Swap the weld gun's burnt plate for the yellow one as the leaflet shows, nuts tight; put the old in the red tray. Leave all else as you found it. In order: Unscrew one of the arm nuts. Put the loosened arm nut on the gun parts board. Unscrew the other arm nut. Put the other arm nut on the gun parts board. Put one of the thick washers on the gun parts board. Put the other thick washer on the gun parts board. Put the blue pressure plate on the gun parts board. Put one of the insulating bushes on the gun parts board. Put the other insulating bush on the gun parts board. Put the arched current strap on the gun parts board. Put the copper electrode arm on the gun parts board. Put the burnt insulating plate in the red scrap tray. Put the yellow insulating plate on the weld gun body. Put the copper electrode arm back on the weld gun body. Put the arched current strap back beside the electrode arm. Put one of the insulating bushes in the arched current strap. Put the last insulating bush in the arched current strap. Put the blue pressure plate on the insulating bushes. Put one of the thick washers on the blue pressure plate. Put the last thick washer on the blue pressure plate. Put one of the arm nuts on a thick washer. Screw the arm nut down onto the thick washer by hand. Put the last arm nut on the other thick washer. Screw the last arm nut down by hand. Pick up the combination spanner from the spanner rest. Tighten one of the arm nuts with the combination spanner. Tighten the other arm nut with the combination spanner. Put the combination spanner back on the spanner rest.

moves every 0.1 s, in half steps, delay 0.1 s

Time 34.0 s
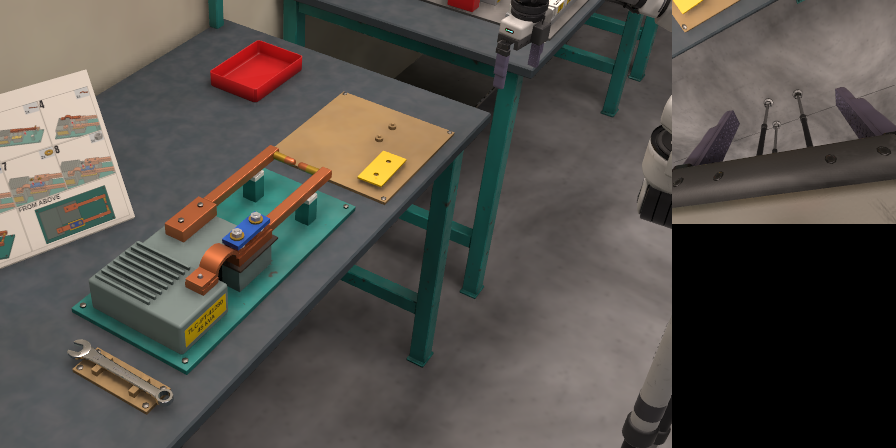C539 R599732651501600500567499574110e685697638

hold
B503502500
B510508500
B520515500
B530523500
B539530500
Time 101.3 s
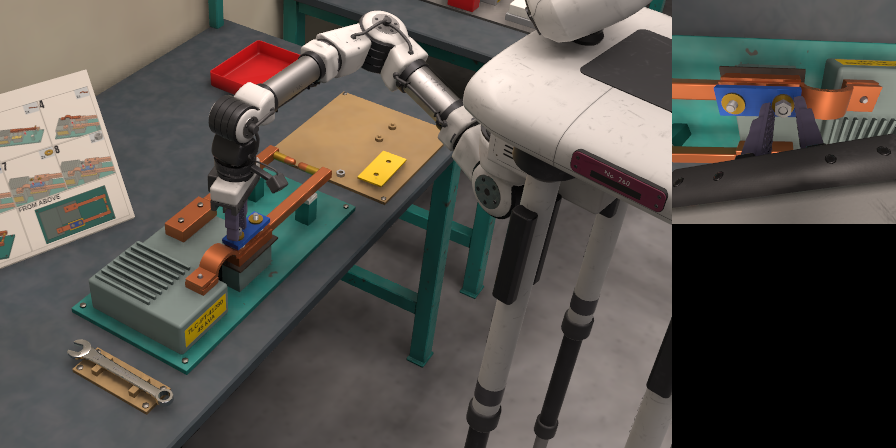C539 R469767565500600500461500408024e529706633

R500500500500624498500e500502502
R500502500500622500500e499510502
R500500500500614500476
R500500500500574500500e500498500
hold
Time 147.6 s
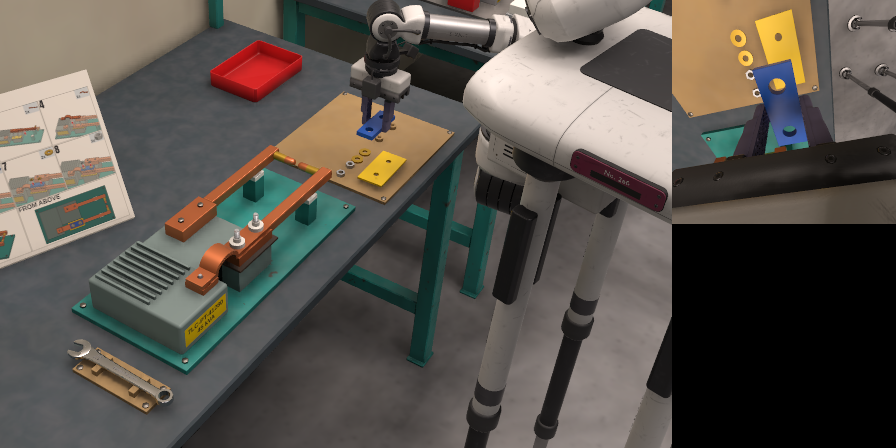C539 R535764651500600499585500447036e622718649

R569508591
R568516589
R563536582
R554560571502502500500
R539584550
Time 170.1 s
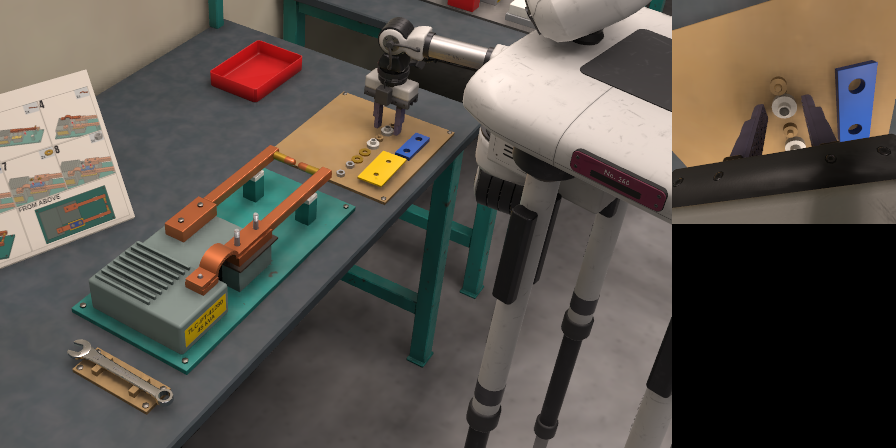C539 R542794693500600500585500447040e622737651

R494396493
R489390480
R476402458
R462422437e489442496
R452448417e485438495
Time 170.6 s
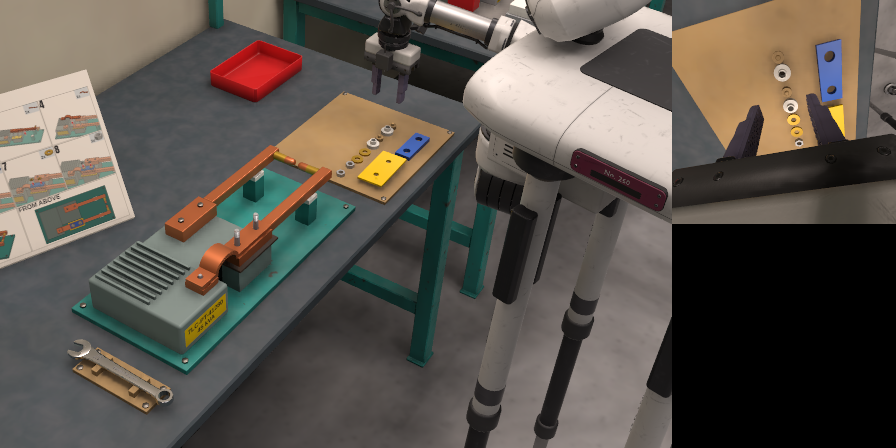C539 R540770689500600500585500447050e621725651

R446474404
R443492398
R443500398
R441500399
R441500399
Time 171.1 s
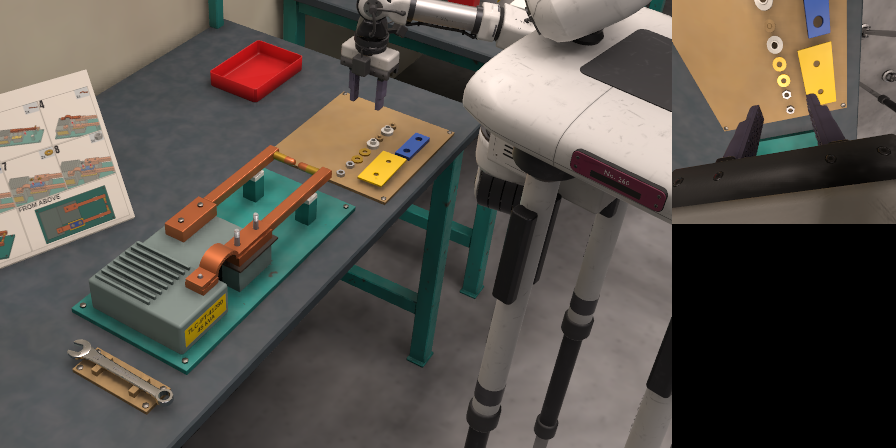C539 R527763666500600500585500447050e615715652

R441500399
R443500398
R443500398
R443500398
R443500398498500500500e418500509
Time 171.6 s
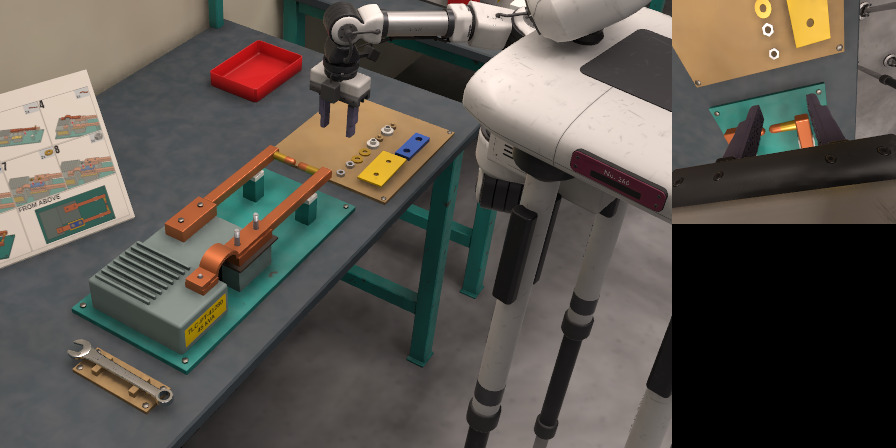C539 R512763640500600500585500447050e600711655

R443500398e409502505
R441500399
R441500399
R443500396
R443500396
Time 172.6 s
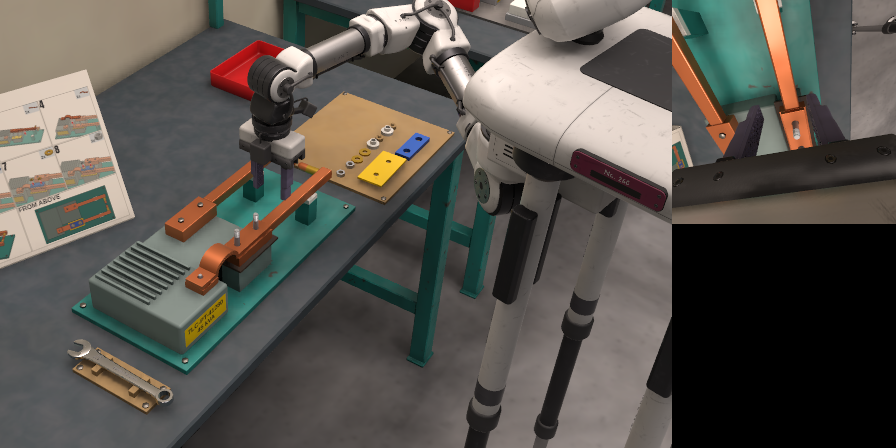C539 R482762587500600500585500447050e550704646

R443498400e404514443
R451500413
R464500435
R478498460
hold
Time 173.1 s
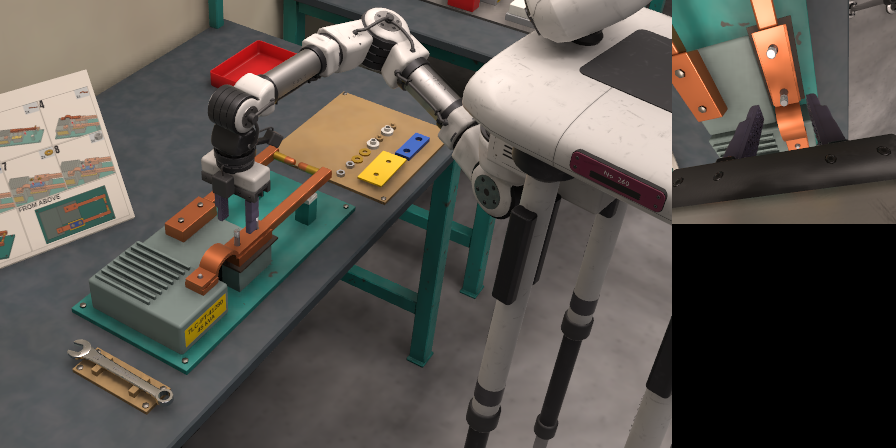C539 R469762565501600500585500447050e528705632

hold
hold
hold
R500514500
R498530500
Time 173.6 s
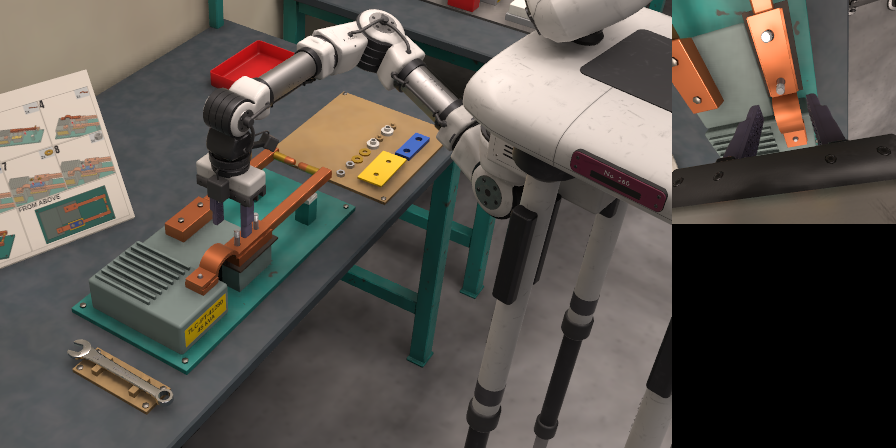C539 R468762563500600500585500447050e527705631

R498546500
R500554500
R500550502
R500534500
R500518500
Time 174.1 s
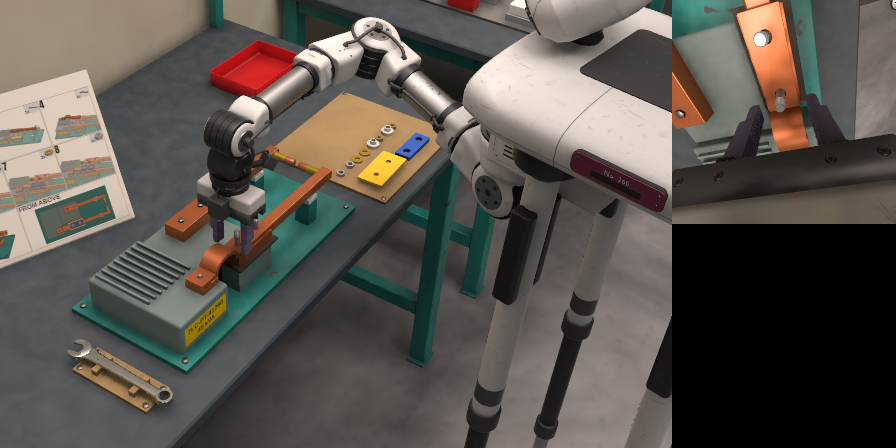C539 R468773563500600500585500447050e526710632

hold
hold
R500500500500500500460
R500500500500500500460
R500500500500500500460
hold
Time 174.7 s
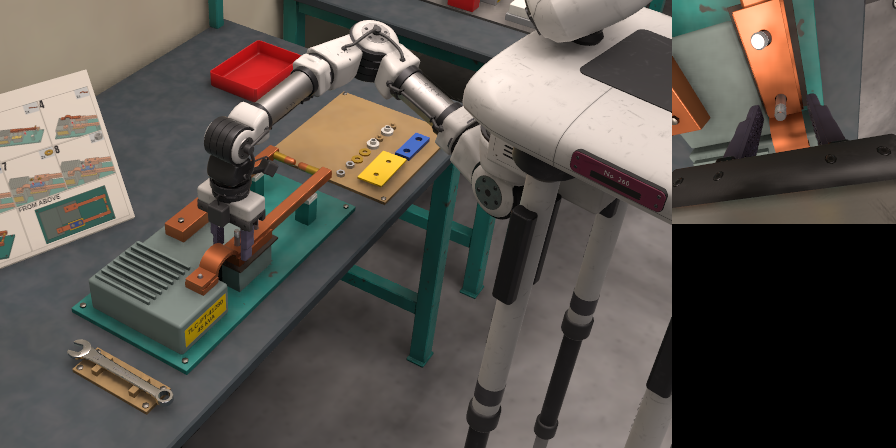C539 R468775563500600500585500447044e525711632

R500500500500500500463
hold
R500498500
R500488500
R500476500
R500458500
R502446500
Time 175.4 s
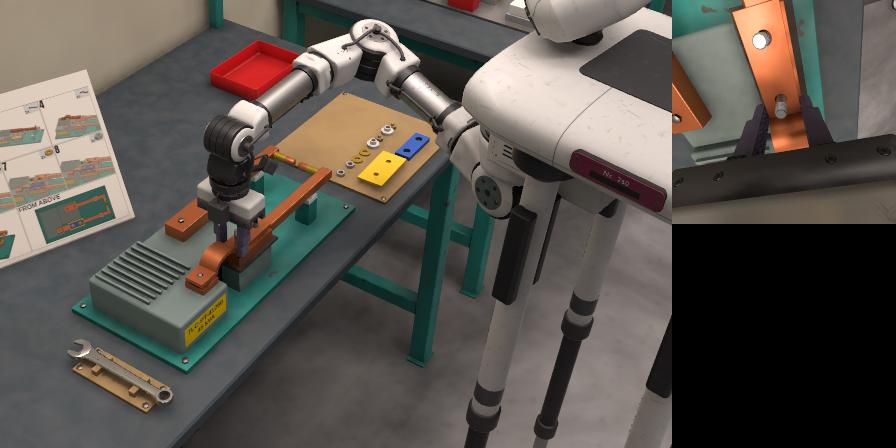C539 R468774563500600500585500447036e526710632

R500448500
R500458502
R509466520
R518468543
R530480573
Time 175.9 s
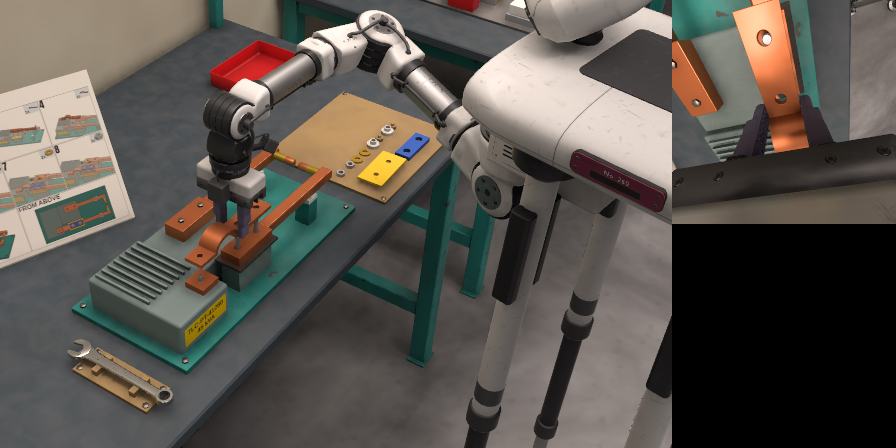C539 R468763564500600500585500447036e528705632

R536494592
R541502603
R541502603
R543500603
R543502603
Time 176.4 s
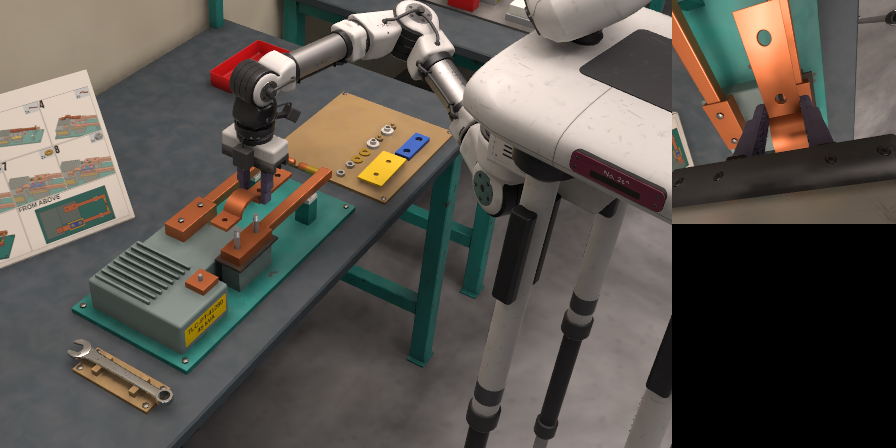C539 R477761587500600500585500447036e546706645

R541502603
R541502603
R541502603
R543502603
R542502601
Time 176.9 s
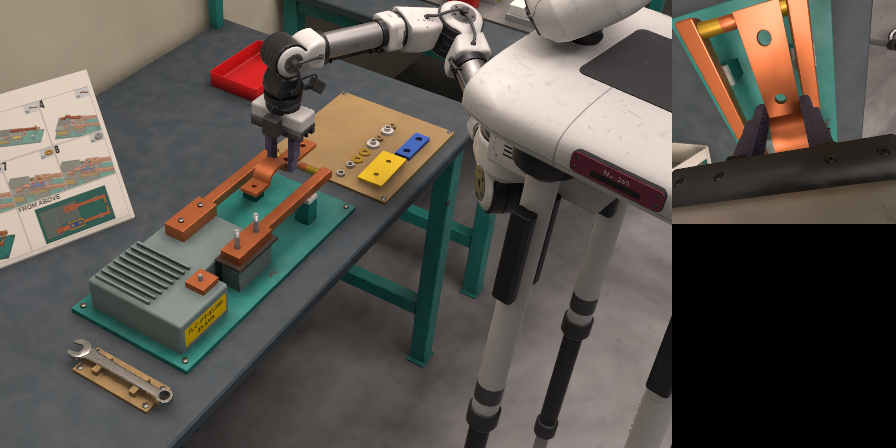C539 R488763613500600500585500447036e569710654

R542500601
R541500603
R541500603
R543502603
R542502601
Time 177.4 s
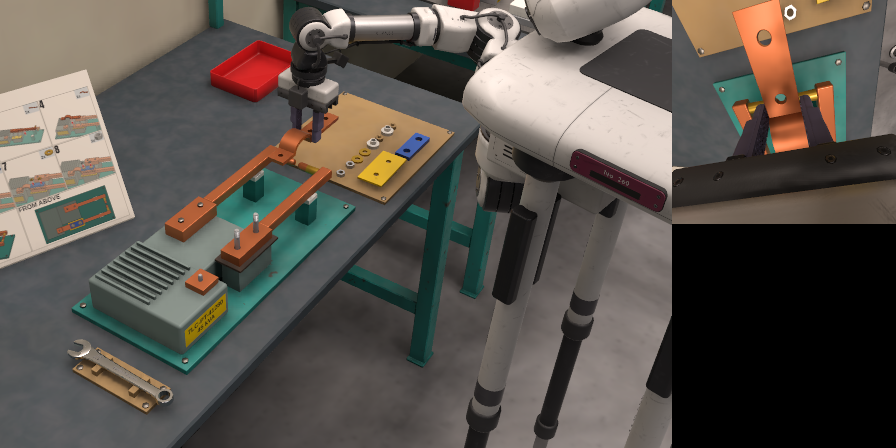C539 R499764640500600499585500447036e587714657

R542502601
R540500601
R541502603
R540510599500500502500
R537534586
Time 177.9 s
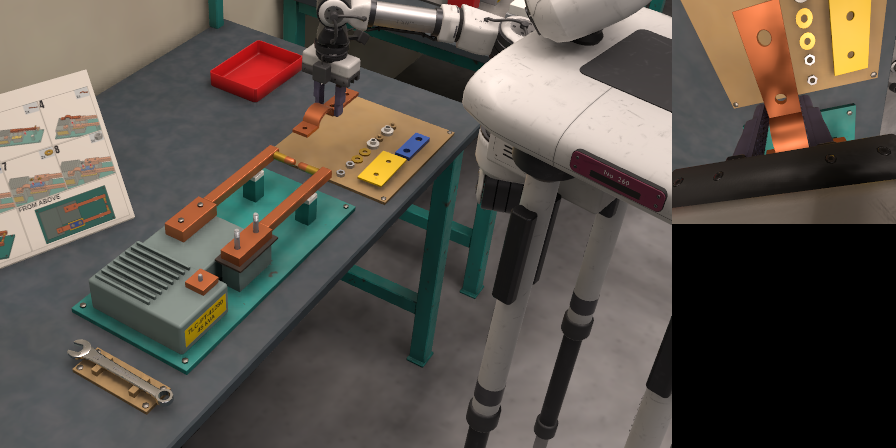C539 R510765666500600499585499447036e599718657

R529562569
R516588539
R506600517
R500594502
R500578498500500500500
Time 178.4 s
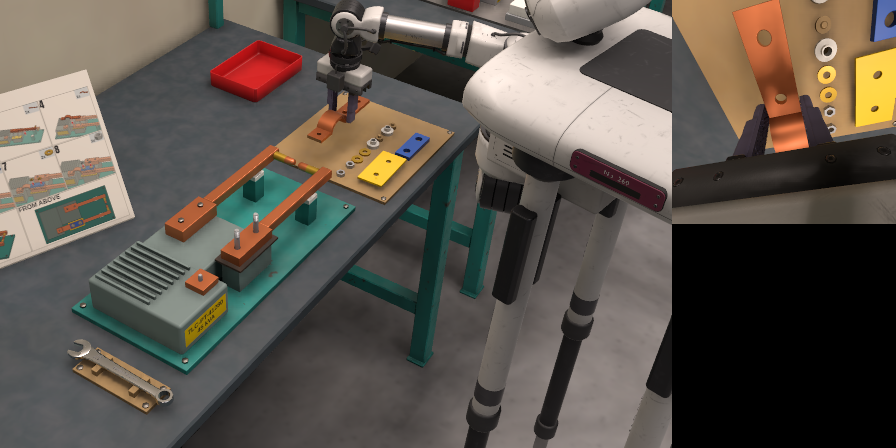C539 R516783681500600499585500447036e603728657

R500552498
R500530498
R500516498
R500512498
hold
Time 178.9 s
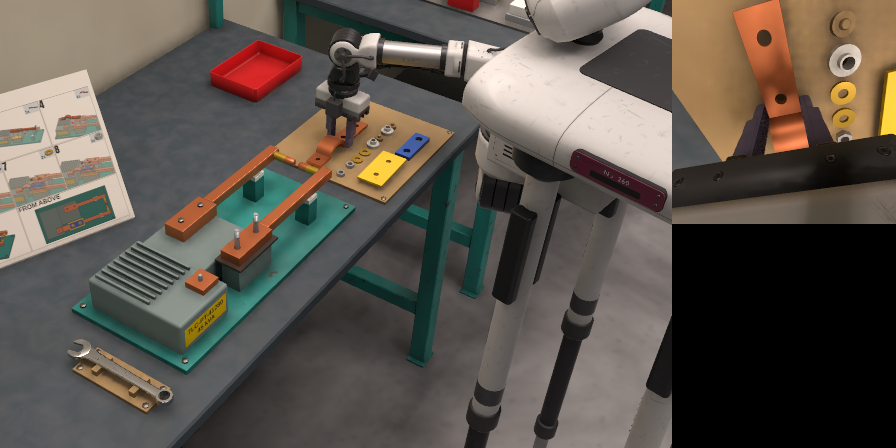C539 R516797681500600499585500447036e603734657

hold
R500506500500500500514
hold
hold
hold
R502502500
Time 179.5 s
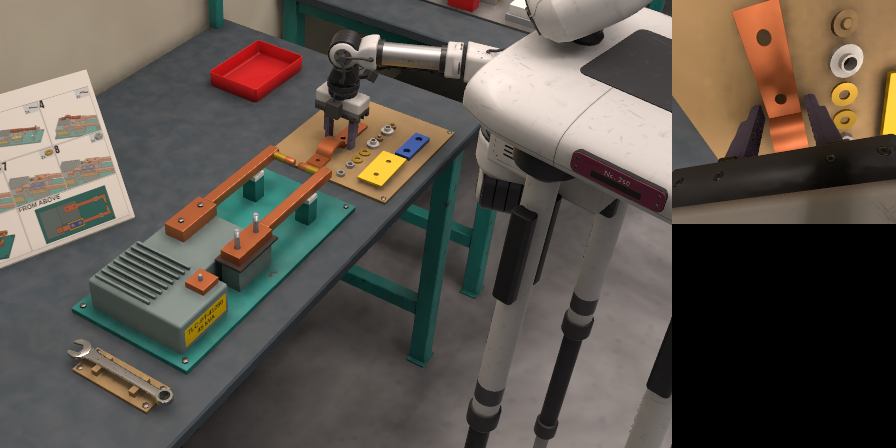C539 R516797681500600499585500447050e603735657

R502494500
R500480500
R500460500
R500442498500500500490
R500420498
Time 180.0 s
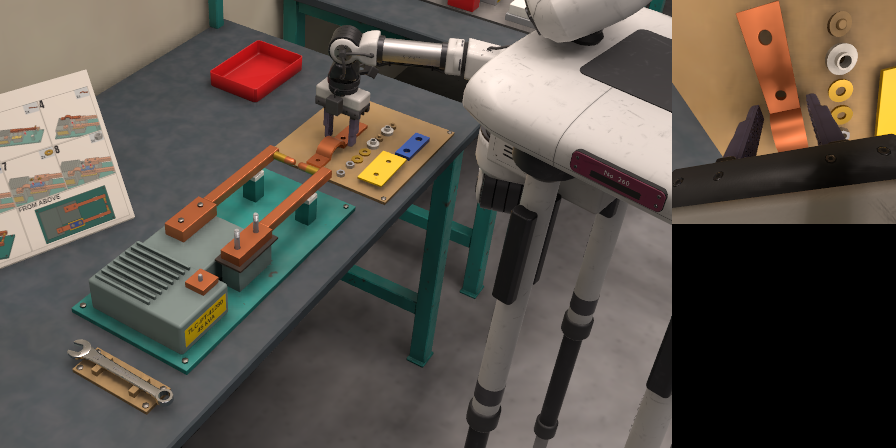C539 R516793681500600499585500447050e603733657

R497402495
R491396478
R485402454
R477424429
R470448408
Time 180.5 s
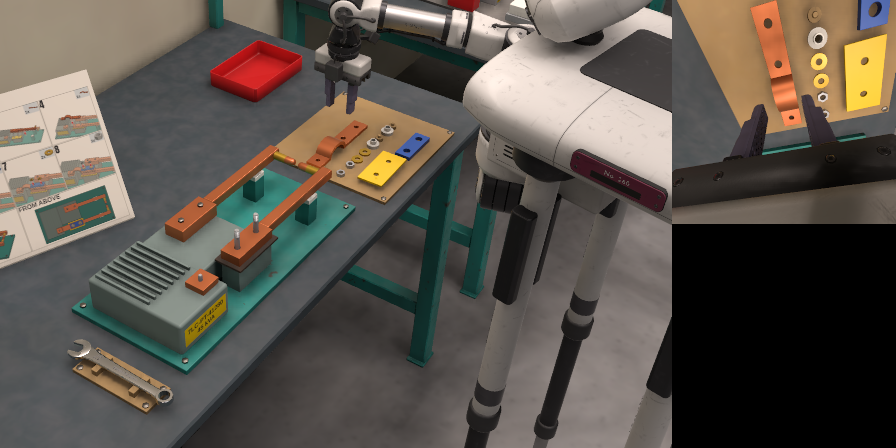C539 R514770676500600500585500447040e602720656

R465474397e476486502
R464492391
R464500391
R464502389
R464500389
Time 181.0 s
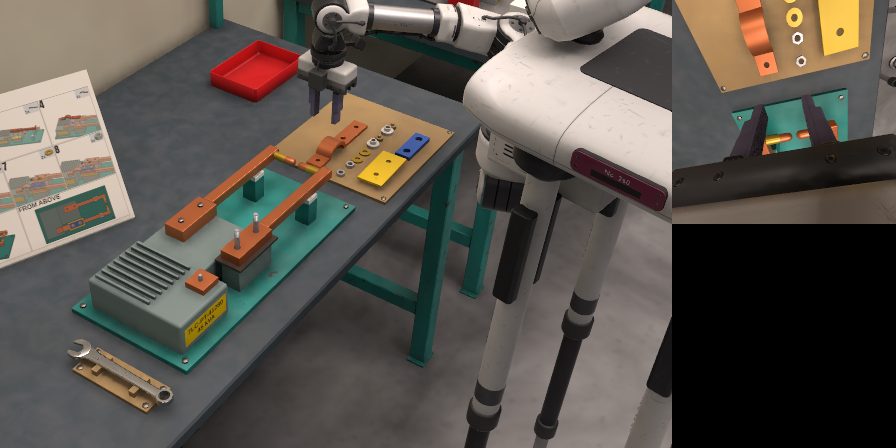C539 R506763651500600500585500447040e595715656

R464500389
R464500389
R464500389
R464498391
R464498391
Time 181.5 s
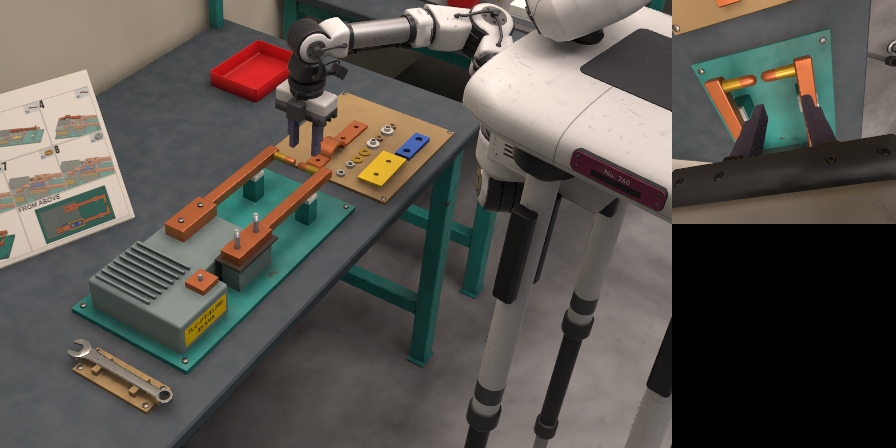C539 R496763622500600500585500447040e580711656

R464500391
R465500395
R472500416
R480500443
R492500473
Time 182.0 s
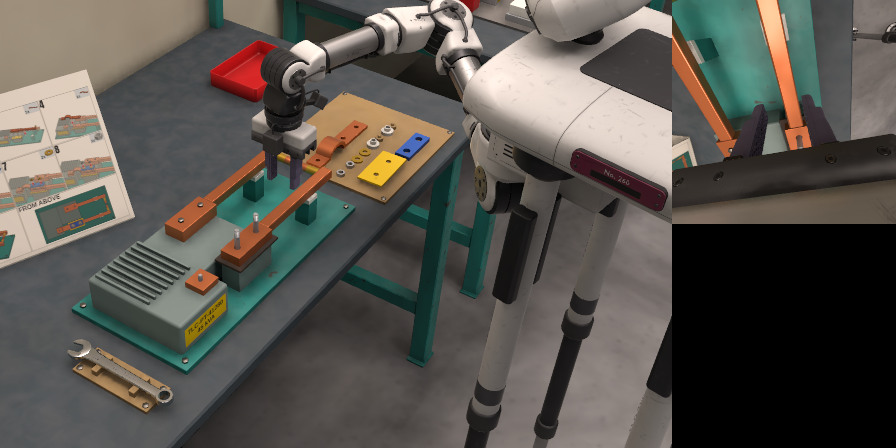C539 R488763596500600500585500447040e559706651

R498500490
hold
hold
R500508502
R500518502
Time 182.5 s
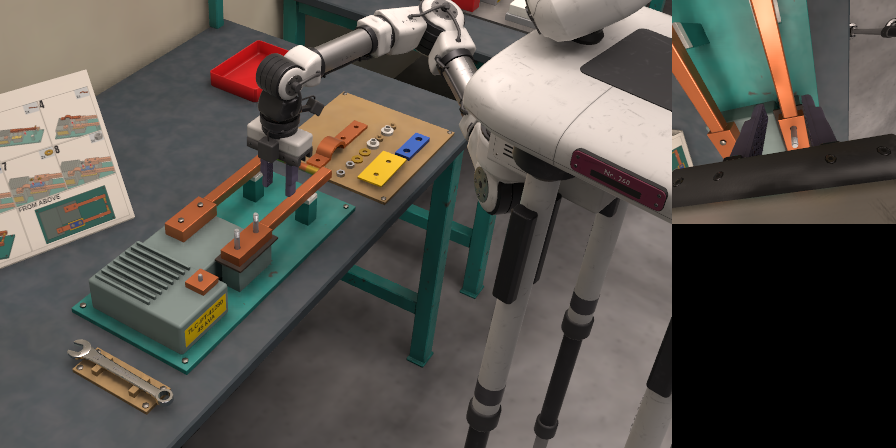C539 R487763592500600500585500447040e557706650

R499538502
R498554500
R500562500
R500558500
R500546500
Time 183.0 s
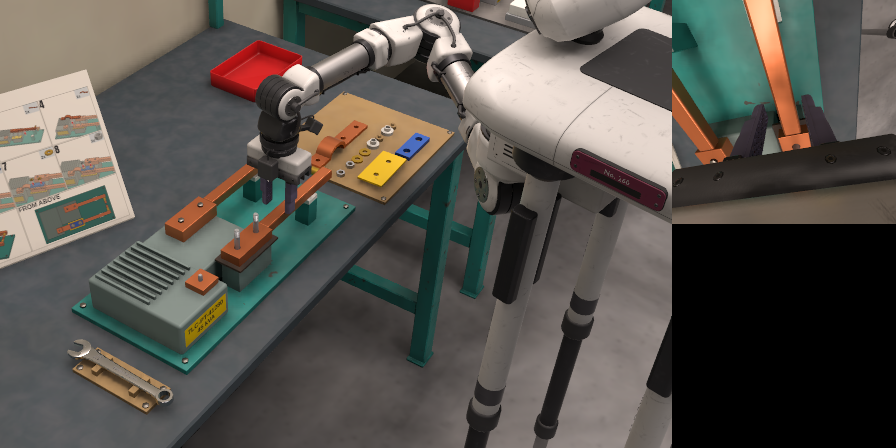C539 R487774593500600500585500447040e556711651

R500532498
R500518500
R500506500
hold
R500498500500500500460
hold
R500500500
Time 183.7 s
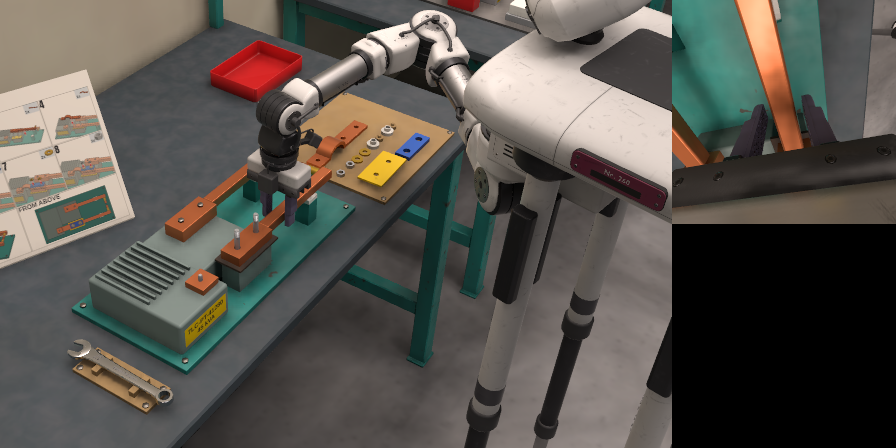C539 R486780592500600500585500447040e555714651

hold
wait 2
R498498500
R498490500
R498478500
R500454500
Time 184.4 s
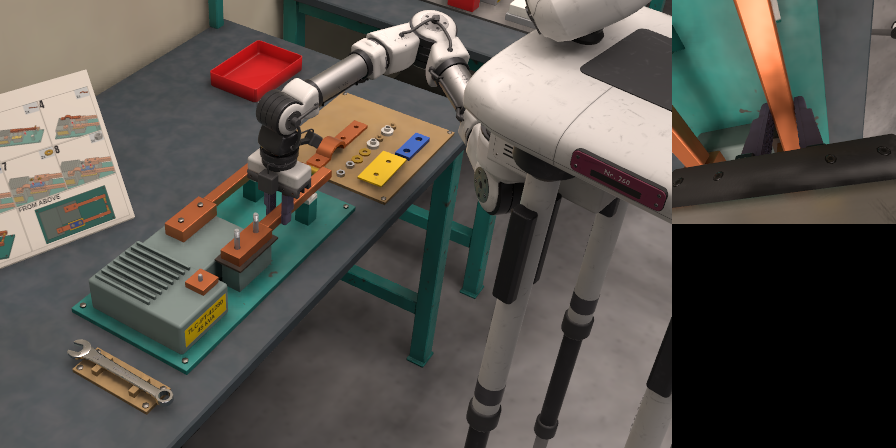C539 R487780592500600500585500447024e555714651

R500430498
R500420498
R500416498
R500430500
R501448504
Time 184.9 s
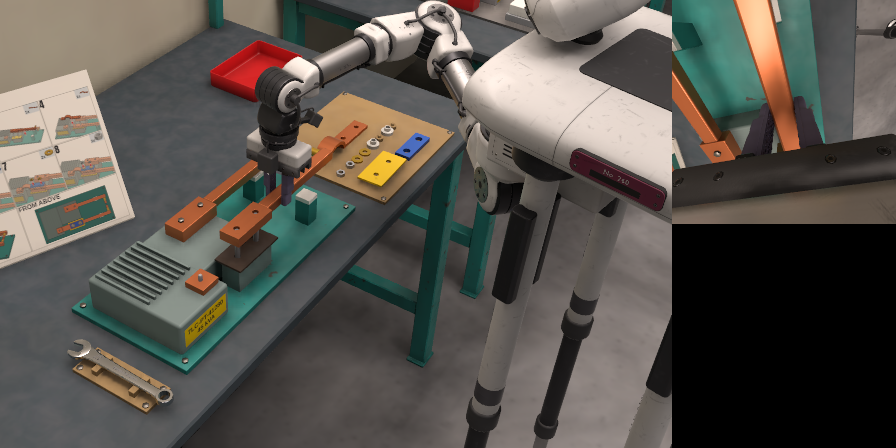C539 R486767593500600500585500447024e556708650

R505462521
R509462547
R514472577
R517486597
R518496609
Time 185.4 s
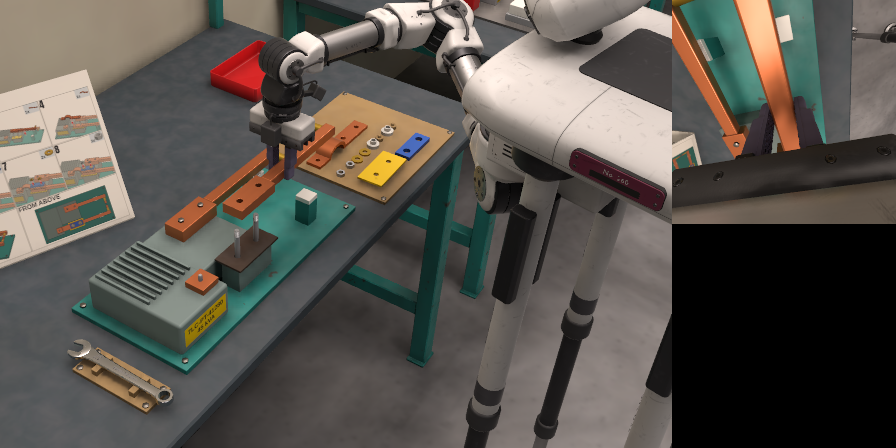C539 R488759601500600500585500448024e563706651

R518496609
R519496606
R519494606
R518494609
R517494607
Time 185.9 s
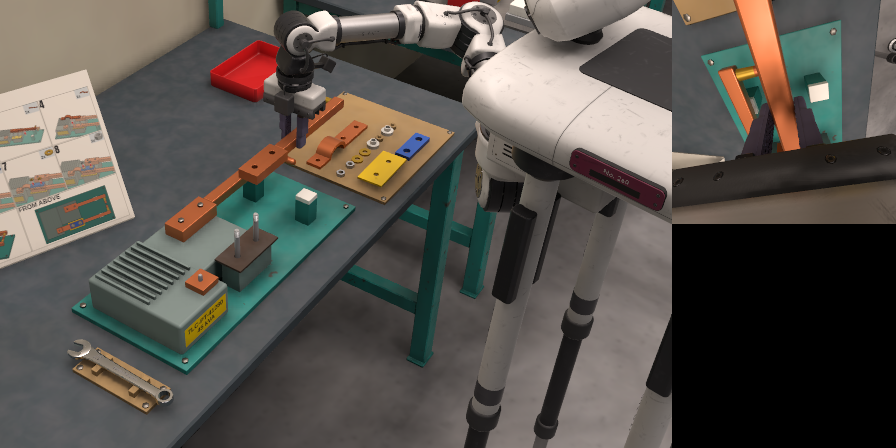C539 R492760629500600499585499448024e578711656

R519494606
R519494606
R517494607
R517494605
R517492605502502501500
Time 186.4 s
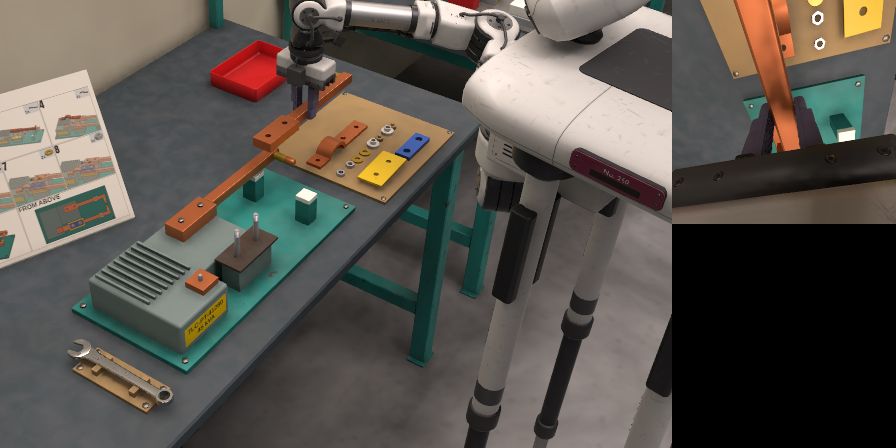C539 R497762657500600499585499448024e586715657

R519492606
R519496605
R516504601
R510534576
R507564548
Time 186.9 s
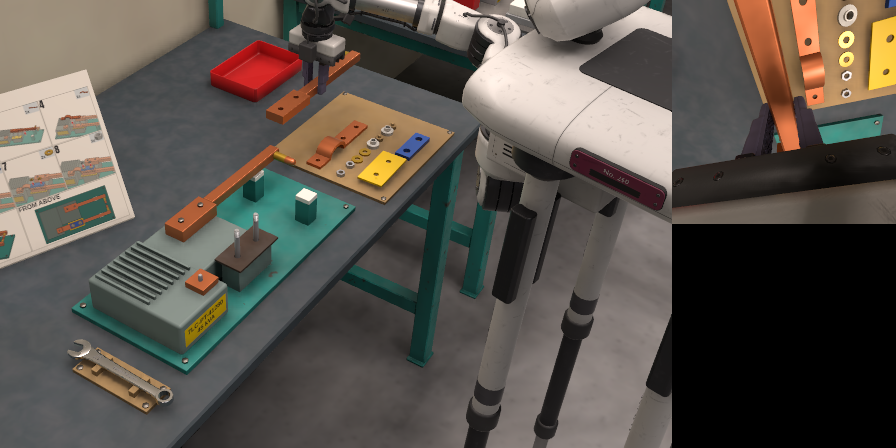C539 R501765684500600499585499447024e587718658

R503586520
R501588506
R500576498
R499558496
R497538497
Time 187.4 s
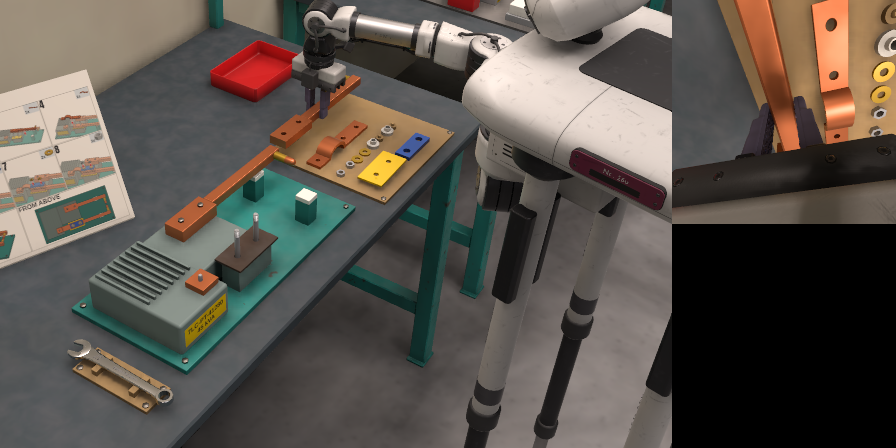C539 R503788691500600499585499447024e587729659

R499526496
R500516498
R501510498
R501500498
hold
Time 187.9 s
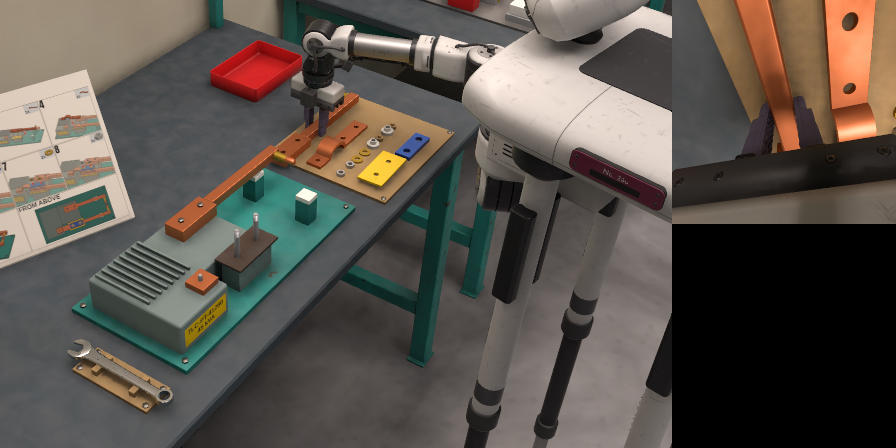C539 R502797691500600499585500447024e587734659

hold
R500504498500500500516
hold
hold
hold
R502504500
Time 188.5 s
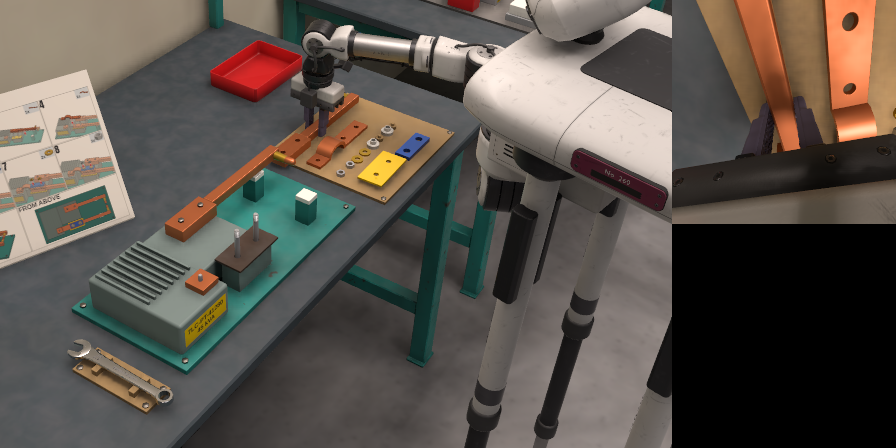C539 R502797691500600499585500447029e587734659

hold
R502500500
R502492500
R500480500
R500464500
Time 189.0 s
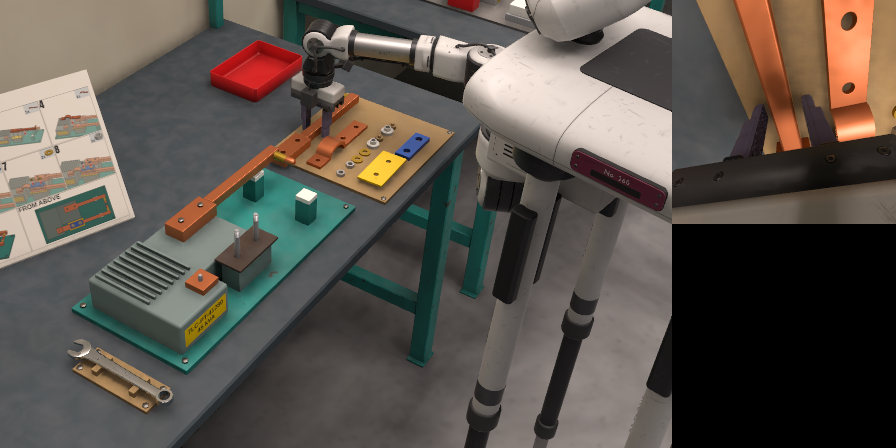C539 R502796690500600499585500447040e587734659

R500442500500500500530
R500416498
R498398490
R495392479
R489404455
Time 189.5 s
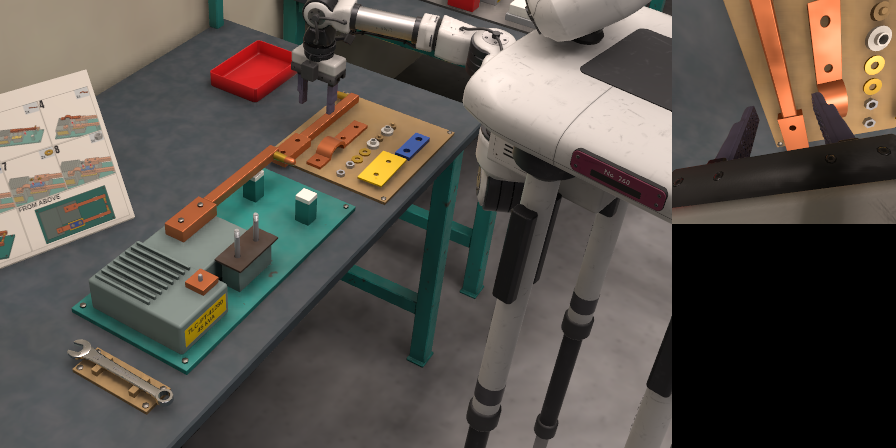C539 R502777689500600500585500447068e587725659

R481424430
R477450411e493476496
R474474399e493490497
R474492391
R474498389
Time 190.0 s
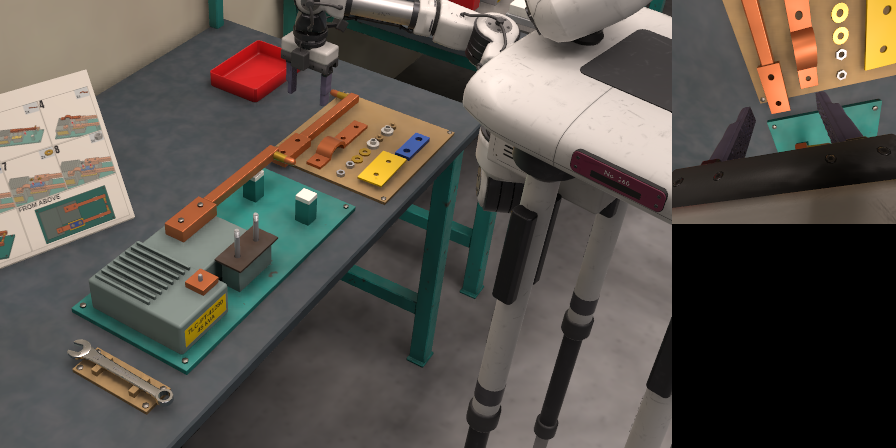C539 R497763669500600500585500447070e586717657

R474500389
R474500389
R474500391
R472500391
R474500389
